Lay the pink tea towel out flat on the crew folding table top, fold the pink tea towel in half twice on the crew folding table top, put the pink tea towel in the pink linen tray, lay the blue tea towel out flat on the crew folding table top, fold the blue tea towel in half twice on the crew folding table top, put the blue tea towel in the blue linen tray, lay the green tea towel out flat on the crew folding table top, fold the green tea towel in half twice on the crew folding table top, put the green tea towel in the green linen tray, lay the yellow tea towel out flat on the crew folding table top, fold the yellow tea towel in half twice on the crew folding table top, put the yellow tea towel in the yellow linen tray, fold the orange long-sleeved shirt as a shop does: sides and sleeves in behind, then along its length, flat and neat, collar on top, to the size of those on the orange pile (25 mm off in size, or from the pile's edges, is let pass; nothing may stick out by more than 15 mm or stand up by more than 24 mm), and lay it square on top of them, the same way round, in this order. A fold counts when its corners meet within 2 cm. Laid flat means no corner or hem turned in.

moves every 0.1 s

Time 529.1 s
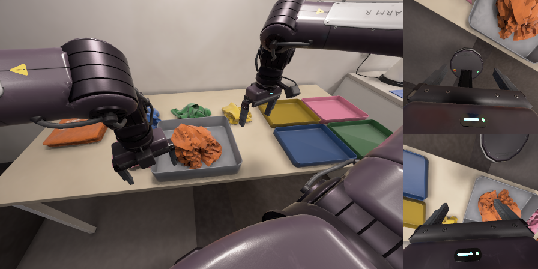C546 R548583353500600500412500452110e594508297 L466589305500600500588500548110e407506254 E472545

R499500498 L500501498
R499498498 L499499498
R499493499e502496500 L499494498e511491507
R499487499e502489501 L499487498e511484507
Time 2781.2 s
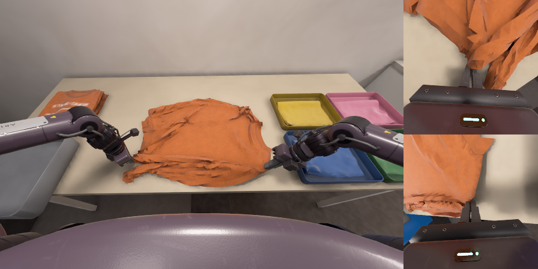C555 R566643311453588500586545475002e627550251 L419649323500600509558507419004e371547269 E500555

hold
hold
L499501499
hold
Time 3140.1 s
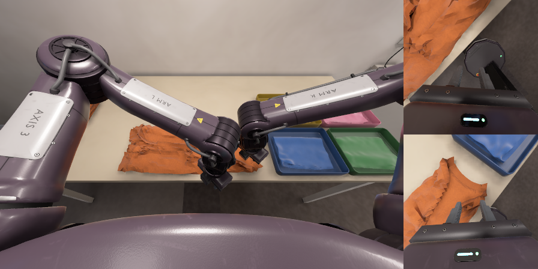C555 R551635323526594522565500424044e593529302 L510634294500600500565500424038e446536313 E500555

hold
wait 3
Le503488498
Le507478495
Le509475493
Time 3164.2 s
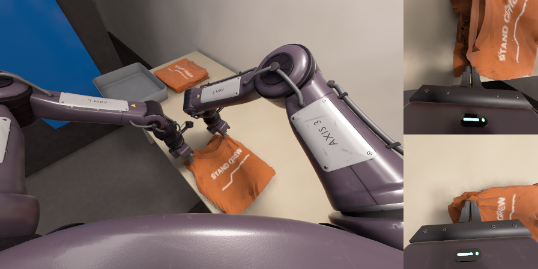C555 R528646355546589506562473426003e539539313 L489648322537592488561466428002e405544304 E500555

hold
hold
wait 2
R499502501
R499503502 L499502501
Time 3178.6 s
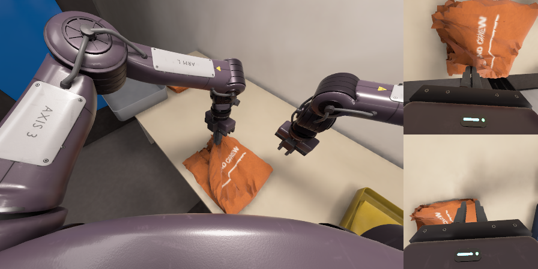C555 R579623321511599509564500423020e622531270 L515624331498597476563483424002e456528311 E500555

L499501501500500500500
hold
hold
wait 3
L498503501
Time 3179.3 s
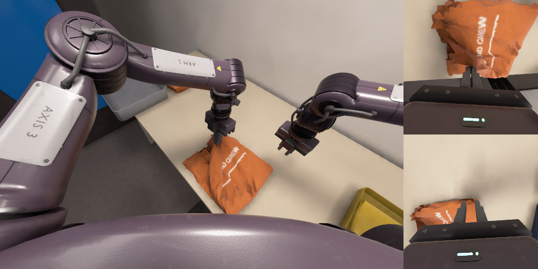C555 R579623321511599509564500423020e622531270 L515624331498597476563483424002e456528311 E500555

L498506500500500499500
L497510500501500498500
L496512501501499497500
L496514502501499497500e494505502
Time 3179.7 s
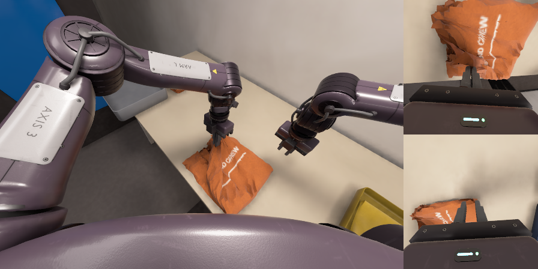C555 R579623321511599509564500423020e622531270 L515627331500597477563482425002e453530312 E500555

L496515502501500497500e495505502
L496516502501500497500e493507503
L496515501501499496500e492508503
L495515501501499496500
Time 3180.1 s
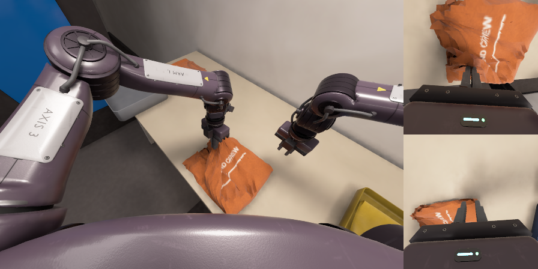C555 R580623321511599509564500423020e622531270 L513634331505598479563480425002e449533314 E500555

L494514501501499496500
L492512501501499496500
L490509500501499496500
L487508499501499496500
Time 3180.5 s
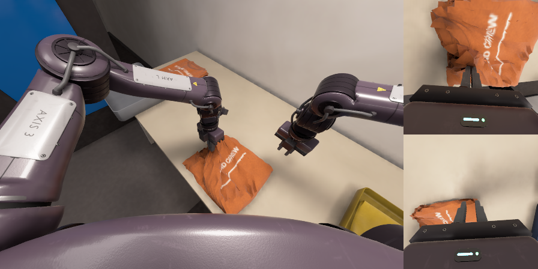C555 R580623321511599509564500423020e622531270 L510638331511597480563478425002e442536314 E500555

L486508499501499495500
L486507499501499495500
L486506500501499495500
L487506499501499495500
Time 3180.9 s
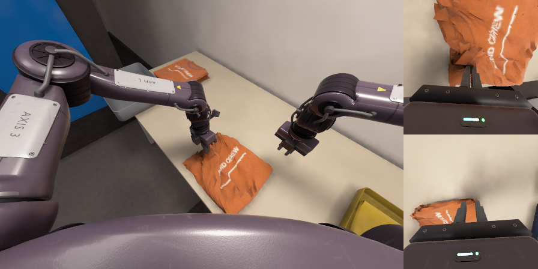C555 R580623321511599509564500423020e622531270 L505641330517597482562475426002e432538314 E500555

L488507498500499495500
L488507499500499495500
L487506500501499496500
L487506499501499496500e485500496
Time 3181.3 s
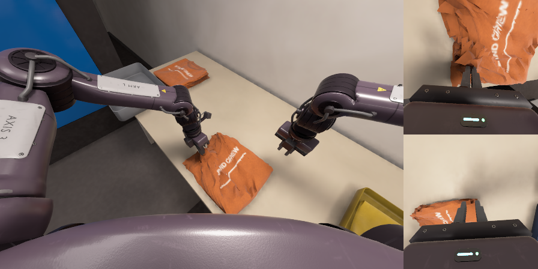C555 R580623321511599509564500423020e622531270 L500643329524596484561472426002e423540312 E500555

L487507498501499496500
L487507497500499497500
L487508498500499497500
L487509498500499497500
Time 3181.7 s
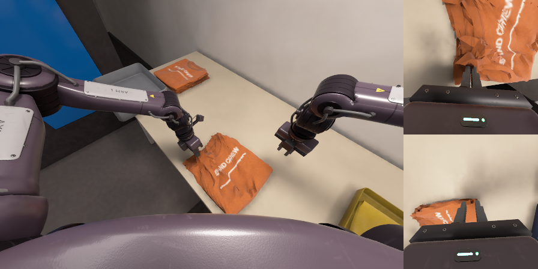C555 R580624321511599509564500423020e622531270 L495646328529594485561470427002e415542310 E500555

L488509497500499497500
L489508496501499497500
L488508497501499497500
L488508498500499497500
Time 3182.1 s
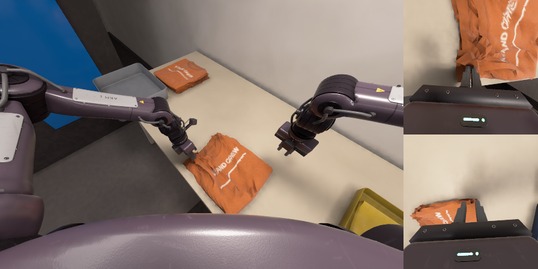C555 R580624321511599509564500423020e622531270 L490649327534593487561468427002e409544307 E500555

L489508498500499497500
L492507499
L495505500500500499500
hold
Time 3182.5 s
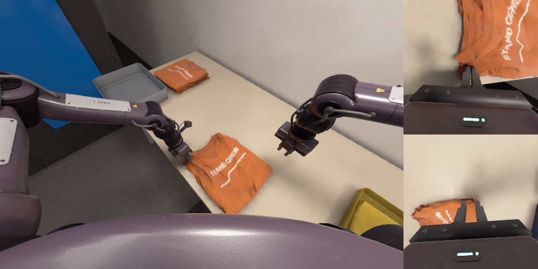C555 R580624321511599509564500423020e623531270 L486652326537592487560466428002e405546305 E500555

hold
L499501501
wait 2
L498502501
L497503500
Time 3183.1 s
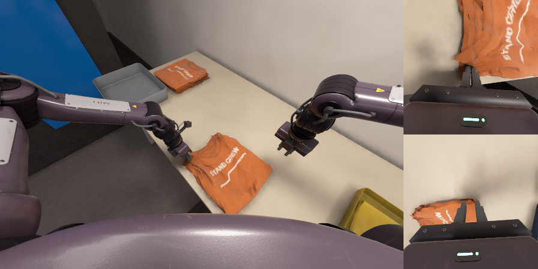C555 R580624321511599509564500423020e622531270 L486652326537592487560466428002e405546305 E500555

L496504500
L496506500
L495507501
L495507501
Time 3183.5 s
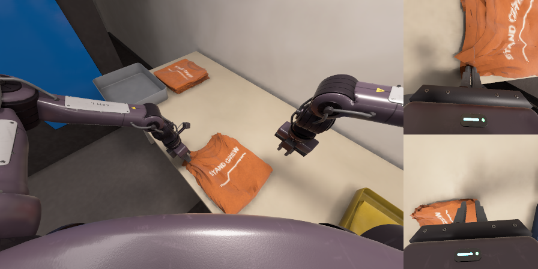C555 R580624321511599509564500423020e622531270 L485654325537592487560466428002e404547305 E500555

hold
L498503500
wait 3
L498502501500500500514
L499502501500500500508
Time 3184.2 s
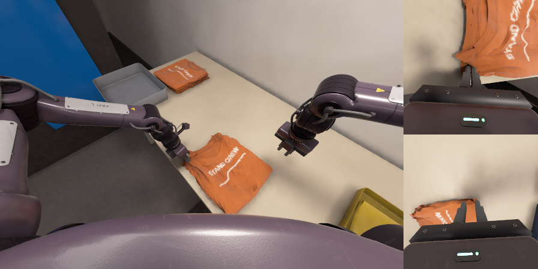C555 R580624321511599509564500423020e622531270 L484654325537592487560466428002e404547304 E500555

L499502501
hold
L499501501500500500508
hold
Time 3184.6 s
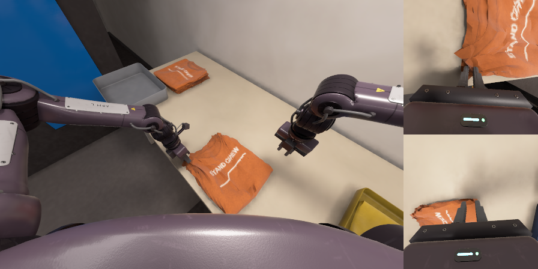C555 R580624321511599509564500423020e622531270 L484655325537592488560466428010e404547304 E500555

hold
hold
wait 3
L499499501
L498496501501500501500e502492501
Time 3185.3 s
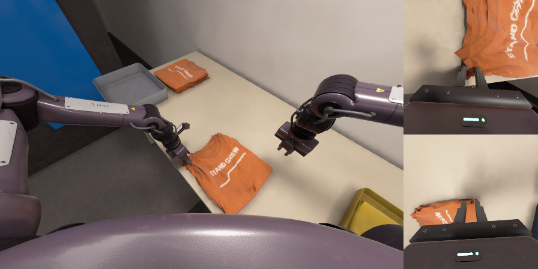C555 R580624321511599509564500423020e622531270 L484654325537592488560466428020e404547304 E500555

L497492501502500503500
L497488502502500504500
L498486504502501504500
L496485504502501504504
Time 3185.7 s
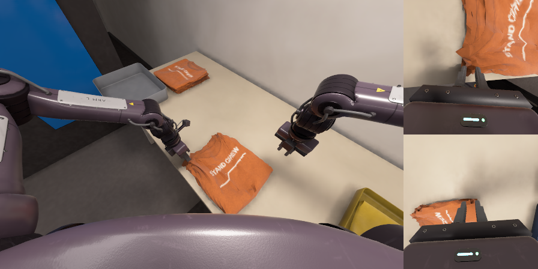C555 R580624321511599509564500423020e622531270 L483649326532594491561472426020e404542304 E500555

L494484506502500503500
L492482510502500502503
L490480513
L488479515500500501505e499484495
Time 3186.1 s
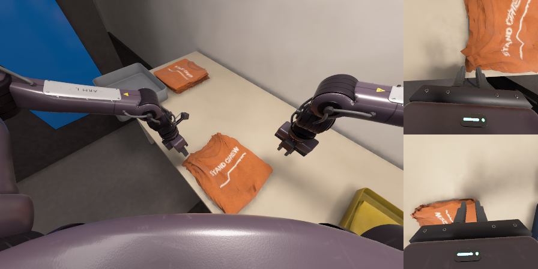C555 R580624321511599509564500423020e622531270 L481641329529595493562476425023e403536303 E500555

L488480517
L489482517
L491487513
L494494508
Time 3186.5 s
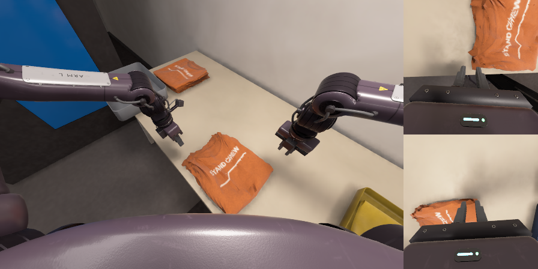C555 R580623321511599509564500423020e623531269 L476631336528596493562476426025e402531300 E500555

L496499504
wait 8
L499502501
hold
hold
hold
